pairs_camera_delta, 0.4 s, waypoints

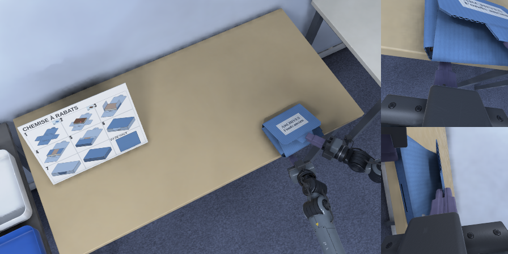R 482 42 1566, -81 -44 38, -10 -55 -83, 2. L 420 131 1603, -18 -47 86, 93 -38 -1, 0. Base. Camera 1520, 0 -43 -90

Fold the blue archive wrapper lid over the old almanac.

R: position x=-4 y=-4 z=+0 rotation rx=-0.2 ry=+0.1 rz=-0.3 grip=+2 | L: rotation rx=+0.2 ry=-0.5 rz=+0.3 | base forward=+0 left=+0 turn_left=+0.0
